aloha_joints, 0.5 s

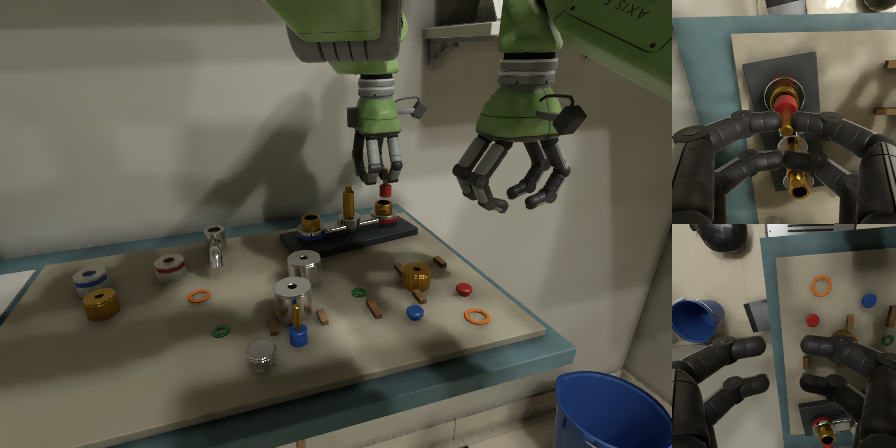R joints -11 -45 84 74 119 148 40, 385 -140 138, 0 0 -100, 0 100 0, 26, tips 19 -21 131, 18 21 131, -18 21 130, -18 -21 130. L joints -24 43 22 30 39 -116 63, 621 -43 107, 0 0 -100, -100 0 0, 5, tips 19 12 130, 18 -9 130, -18 -7 129, -18 7 129. Torso joints 806. Base. Camera -35 187 336, 89 -21 -41, -24 -97 -3
[-0.419, 0.756, 0.377, 0.520, 0.681, -2.030, 1.097, 0.04, 0.019, 0.012, 0.130, 0.018, -0.009, 0.130, -0.018, -0.007, 0.129, -0.018, 0.007, 0.129, -0.190, -0.794, 1.471, 1.291, 2.085, 2.589, 0.706, 0.21, 0.019, -0.021, 0.131, 0.018, 0.021, 0.131, -0.018, 0.021, 0.130, -0.018, -0.021, 0.130, 0.806, 0.000, 0.000, 0.000]

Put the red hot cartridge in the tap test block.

[-0.415, 0.752, 0.363, 0.523, 0.669, -2.009, 1.082, 0.00, 0.019, 0.010, 0.129, 0.018, -0.006, 0.129, -0.018, -0.006, 0.129, -0.018, 0.006, 0.129, -0.190, -0.794, 1.471, 1.291, 2.085, 2.589, 0.706, 0.21, 0.019, -0.022, 0.131, 0.018, 0.022, 0.131, -0.018, 0.021, 0.130, -0.018, -0.021, 0.130, 0.806, 0.000, 0.000, 0.000]
